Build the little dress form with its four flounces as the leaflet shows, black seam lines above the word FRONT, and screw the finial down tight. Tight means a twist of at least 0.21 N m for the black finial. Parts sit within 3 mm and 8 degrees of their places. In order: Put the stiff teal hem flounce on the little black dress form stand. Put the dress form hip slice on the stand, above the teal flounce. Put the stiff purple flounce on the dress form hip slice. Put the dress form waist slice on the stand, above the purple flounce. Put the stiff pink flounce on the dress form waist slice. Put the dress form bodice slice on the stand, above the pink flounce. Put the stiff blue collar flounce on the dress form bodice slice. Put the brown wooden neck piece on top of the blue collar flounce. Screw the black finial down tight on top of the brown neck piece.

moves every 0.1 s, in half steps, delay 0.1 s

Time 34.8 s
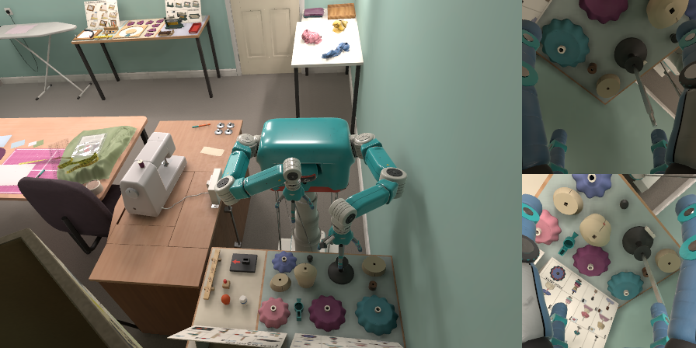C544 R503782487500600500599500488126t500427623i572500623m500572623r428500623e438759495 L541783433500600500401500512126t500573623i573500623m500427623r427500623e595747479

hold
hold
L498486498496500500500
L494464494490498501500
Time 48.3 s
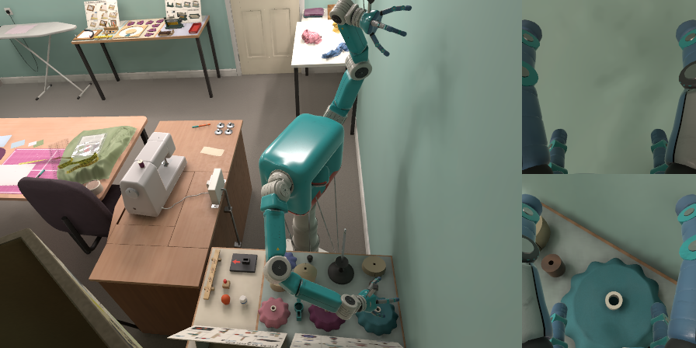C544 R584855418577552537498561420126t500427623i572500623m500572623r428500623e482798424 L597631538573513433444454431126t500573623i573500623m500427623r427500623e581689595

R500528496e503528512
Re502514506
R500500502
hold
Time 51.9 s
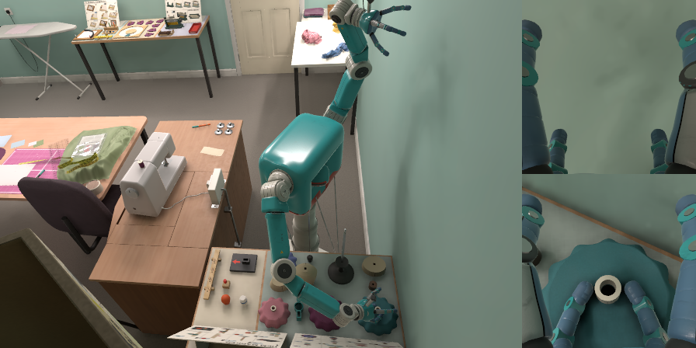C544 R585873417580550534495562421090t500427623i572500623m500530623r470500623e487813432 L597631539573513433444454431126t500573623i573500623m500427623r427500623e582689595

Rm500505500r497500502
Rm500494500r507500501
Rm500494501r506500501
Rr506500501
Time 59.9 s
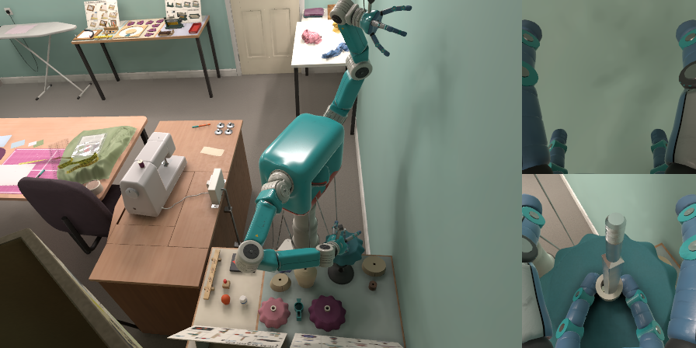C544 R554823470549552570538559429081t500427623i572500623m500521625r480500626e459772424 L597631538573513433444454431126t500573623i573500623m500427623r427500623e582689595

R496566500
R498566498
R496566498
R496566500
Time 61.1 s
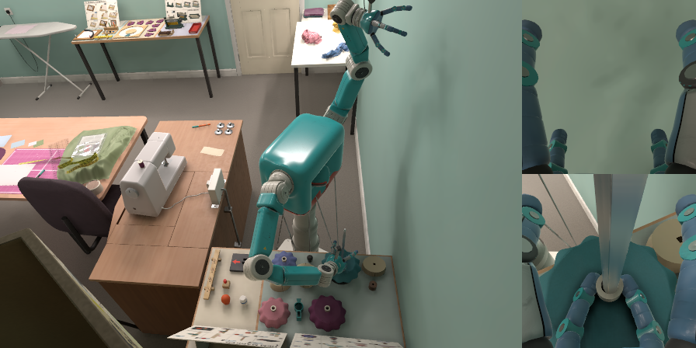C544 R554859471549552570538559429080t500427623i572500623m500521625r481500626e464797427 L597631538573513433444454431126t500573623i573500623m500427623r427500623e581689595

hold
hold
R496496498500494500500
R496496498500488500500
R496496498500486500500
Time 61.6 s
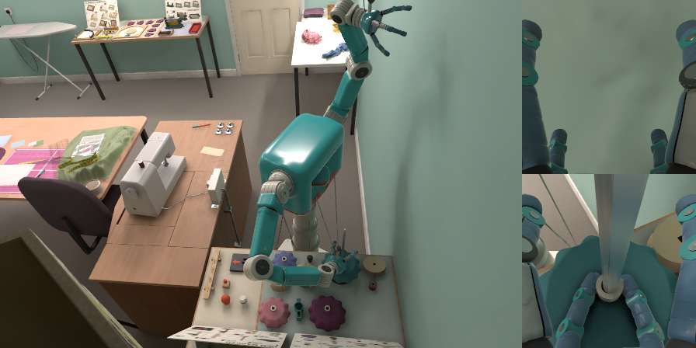C544 R554859471548552570539559430080t500427623i572500623m500521625r481500626e464797427 L597631538573513433444454431126t500573623i573500623m500427623r427500623e581689595

R496496498498486502500
R496496498498486502500
R496496496500486500500
hold
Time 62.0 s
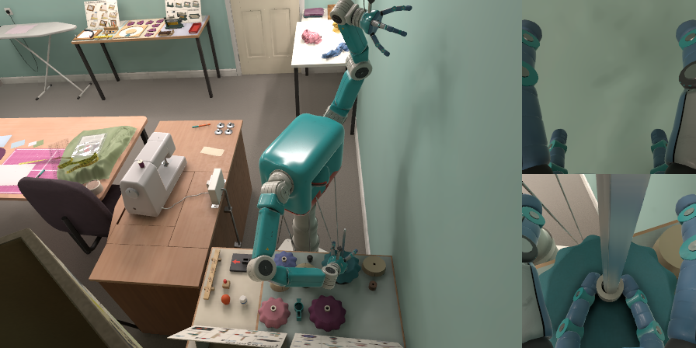C544 R554859471540553575546559434081t500427623i572500623m500521625r481500626e468798426 L597631538573513433444454431126t500573623i573500623m500427623r427500623e581689595

R496494498500496502500
hold
R496496498
Rm500506500r492500500
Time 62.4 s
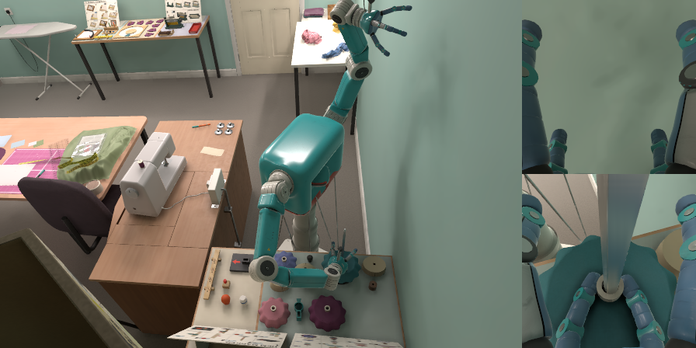C544 R554859471537552577549559436081t500427623i572500623m500522625r481500626e469799426 L597631538573513433444454431126t500573623i573500623m500427623r427500623e581689595

Rm500508500r493500500
Rm500507499r494500499
Rm500507499r493500500
R498498496m500509500r491500500
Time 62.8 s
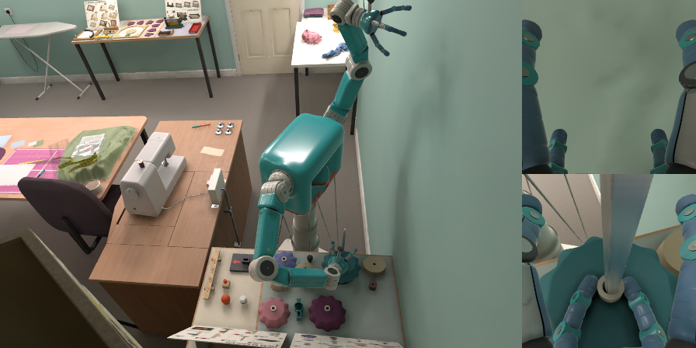C544 R553859471537552577549559436085t500427623i572500623m500525624r477500625e469798426 L597631539573513433444454431126t500573623i573500623m500427623r427500623e581689595

Rm500512501r488500502
Rm500514502r485500502
Rm500514502
Rm500514502r485500502
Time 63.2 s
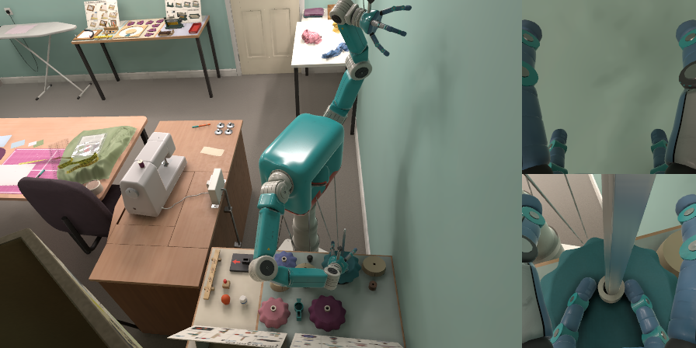C544 R553858471537552577549559436088t500427623i572500623m500529624r473500625e469798426 L597631539573513433444454431126t500573623i573500623m500427623r427500623e582689595

Rm500514502
hold
hold
R493478482m500504501r495500501
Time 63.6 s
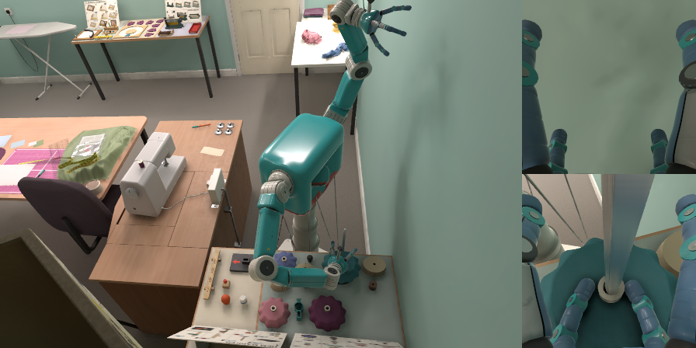C544 R553858471537552577549559436090t500427623i572500623m500530624r472500625e469798426 L597631539573513433444454431126t500573623i573500623m500427623r427500623e582689595

R483452465m500499500r501500500
R474438442t500498500m500501499r500500499
R464440422t500497499m500517498r485500497
R467444410t500499500m500535498r468500497
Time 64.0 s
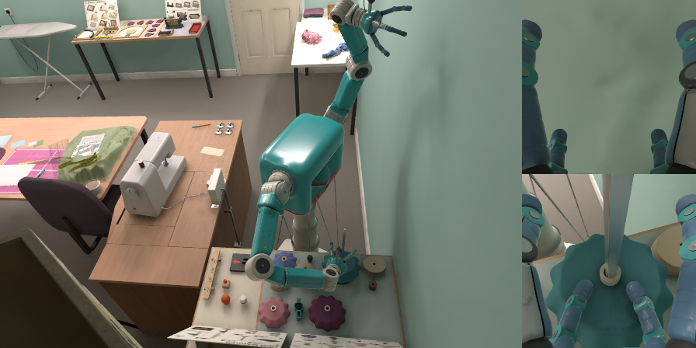C544 R550851464537553577548559436092t500427623i572500623m500533625r469500626e465792425 L597631538573513433444454431126t500573623i573500623m500427623r427500623e581689595

R479448405502502498500t500501500m500533499r464500497
R505452403504504498500m500524498r471500498e512480493
R529458408504506498500m500512499e535496489
R559464427506506498500t500501500
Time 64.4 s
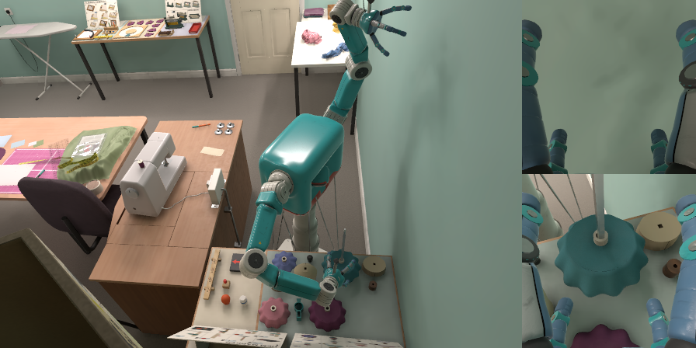C544 R546840443539552577548560436126t500426623i572500623m500567624r433500624e462784424 L597631538573513433444454431126t500573623i573500623m500427623r427500623e582689595

R581472454506508498500r499500500
R596482491506508498500
R600490525506508498500
R598496549506508498500
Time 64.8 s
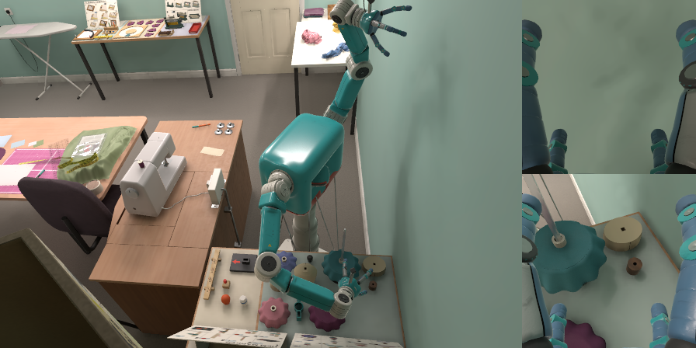C544 R562834433543547577546562436126t500427623i572500623m500573623r427500623e476789422 L597631538573513433444454431126t500573623i573500623m500427623r427500623e582689595

R591502559504508498500e556522504
R581512570504508498500e551520506
R570520579504508496500
R555532586504508496500
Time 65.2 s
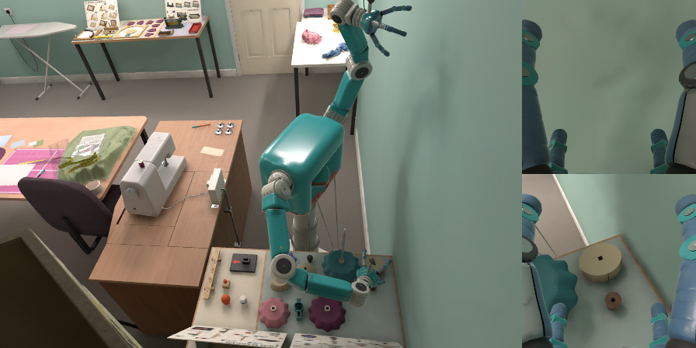C544 R582836445548544576543564436126t500427623i572500623m500573623r427500623e489795423 L597631538573513433444454431126t500573623i573500623m500427623r427500623e582689595

R539544591506506498500
R529548592506506498500
R523552591504508496500
R518556579502506496500
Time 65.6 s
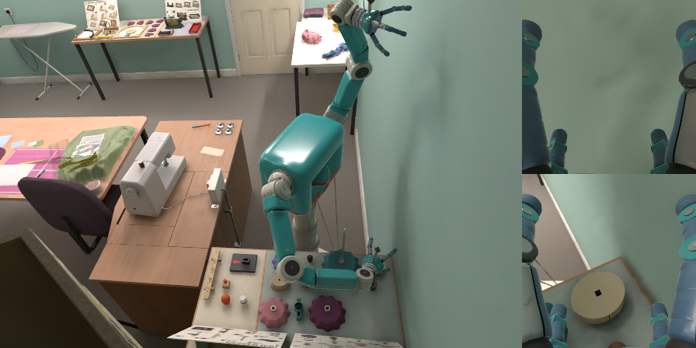C544 R592845464553540575542565437126t500427623i572500623m500573623r427500623e494804427 L597631538573513433444454431126t500573623i573500623m500427623r427500623e582689595

R513560561502504498500
R507548534e513528519
R501528512
R500510500
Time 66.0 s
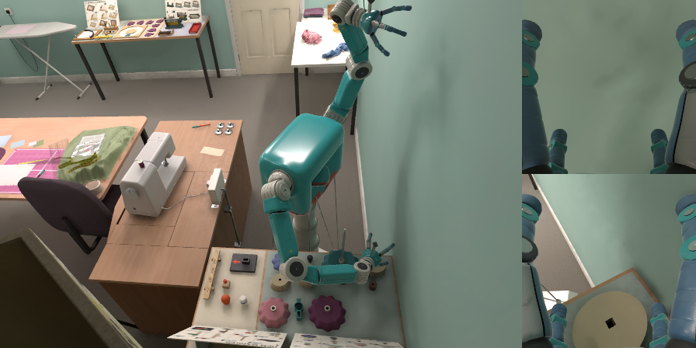C544 R595857477556537574541565436126t500427623i572500623m500573623r427500623e497813433 L597631538573513433444454431126t500573623i573500623m500427623r427500623e582689595

hold
hold
hold
Rm500510494r487500493
Rm500511494
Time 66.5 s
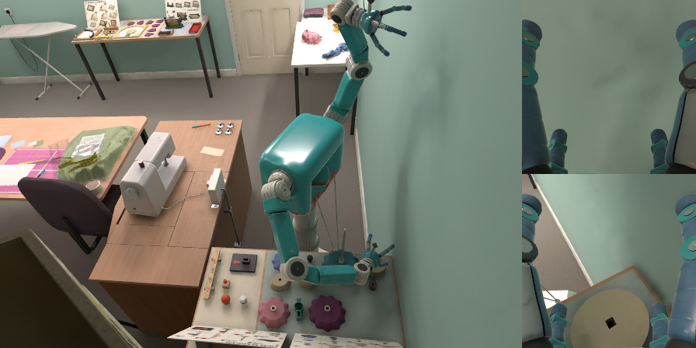C544 R596859477556538574541565436126t500427623i572500623m500573623r427500623e498814433 L597631538573513433444454431126t500573623i573500623m500427623r427500623e582689595

Rm500512493r487500493
Rm500511493r491500494
hold
hold
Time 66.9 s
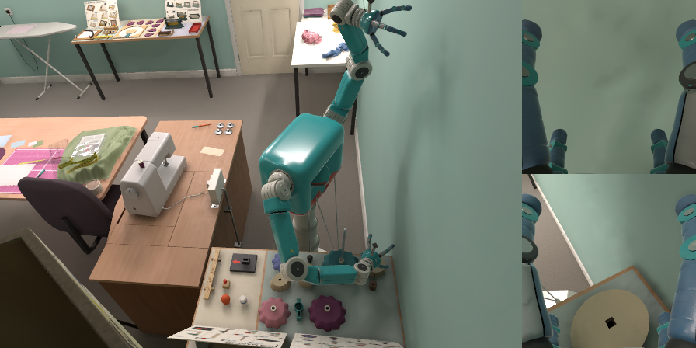C544 R596859477556538574541565436126t500427623i572500623m500585616r413500615e498814433 L597631538573513433444454431126t500573623i573500623m500427623r427500623e582689595

hold
hold
hold
R502516502
R504534504502502500500
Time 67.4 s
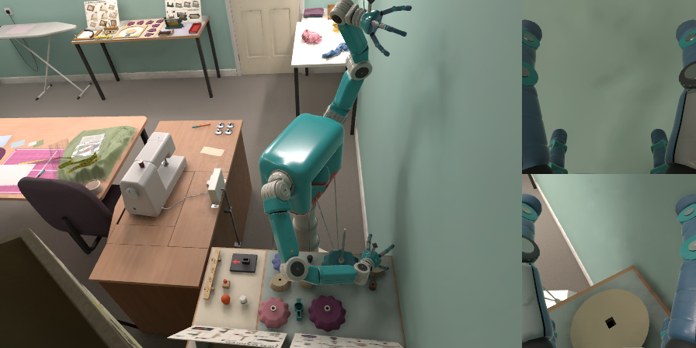C544 R596859477556538574541565436126t500427623i572500623m500590613r410500613e498814433 L597631538573513433444454431126t500573623i573500623m500427623r427500623e582689595

R504540504
R504538502500502500500
R502532500
R500526500
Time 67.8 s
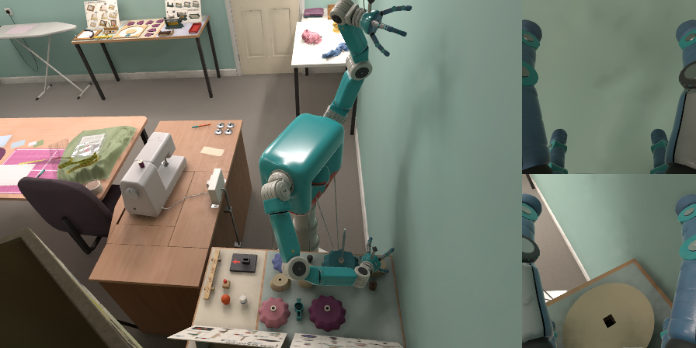C544 R597867478557537574540566436126t500427623i572500623m500590613r410500613e500819437 L597631538573513433444454431126t500573623i573500623m500427623r427500623e582689595

R500516500
R500508500
R500502500
hold
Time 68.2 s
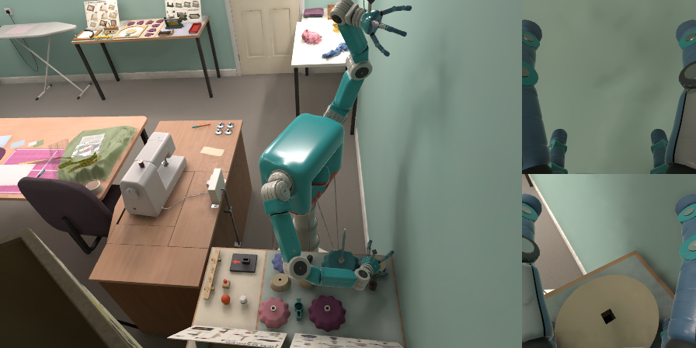C544 R597872478557537574540566436126t500427623i572500623m500590613r410500613e501822440 L597631538573513433444454431126t500573623i573500623m500427623r427500623e582689595

hold
Rm500495503
Rm500487508
Rm500486508
Rm500486507
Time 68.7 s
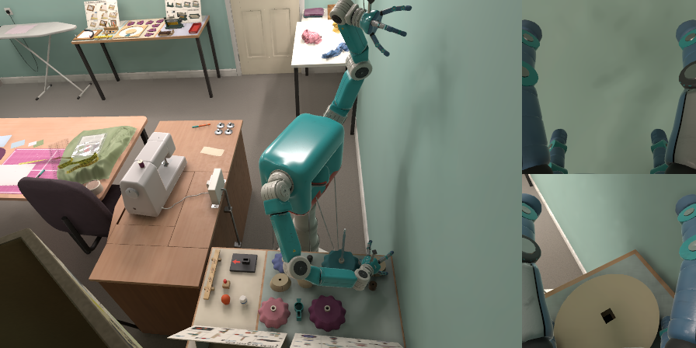C544 R597872478557537573540566436126t500427623i572500623m500585616r409500613e501822440 L597631538573513433444454431126t500573623i573500623m500427623r427500623e582689595

Rm500486506
Rm500485505r512500507
Rm500485505
Rm500485504r512500508
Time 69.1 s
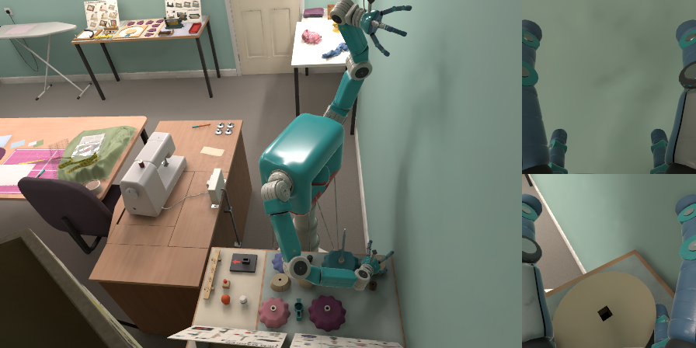C544 R597872477557537573540566436126t500427623i572500623m500573623r410500613e501822440 L597631538573513433444454431126t500573623i573500623m500427623r427500623e582689595

Rm500485504
hold
hold
R498484500m500487504r511500507
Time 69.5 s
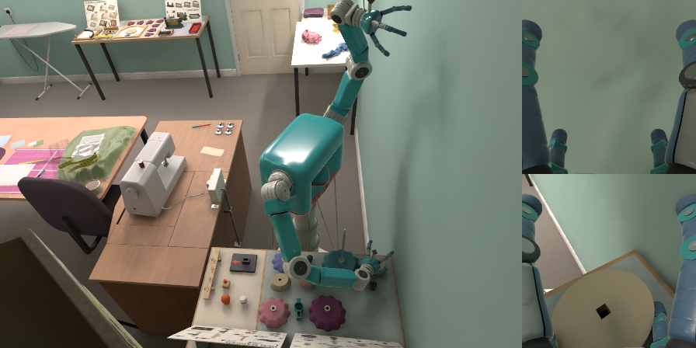C544 R597872478557537573540566436126t500427623i572500623m500570624r411500614e501822440 L597631538573513433444454431126t500573623i573500623m500427623r427500623e582689595

R498470500
R500452500
R500438500
R500436500e492462471
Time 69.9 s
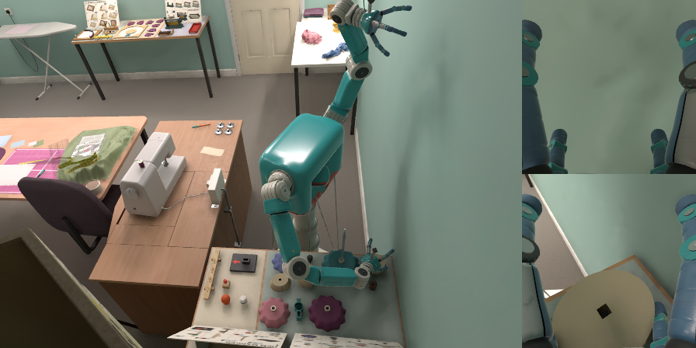C544 R597867477557537573540566436126t500427623i572500623m500571624r410500614e500819437 L597631538573513433444454431126t500573623i573500623m500427623r427500623e582689595

R498442502
R498458502
R498476500
R498488500
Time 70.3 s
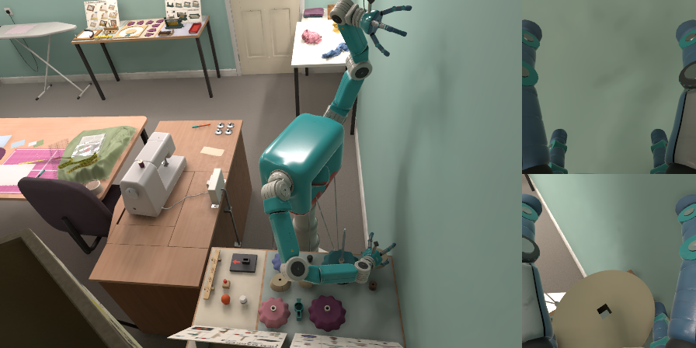C544 R597856478557537573540566436126t500427623i572500623m500571624r410500614e498812432 L597631538573513433444454431126t500573623i573500623m500427623r427500623e582689595

hold
R500496500
hold
R498492500
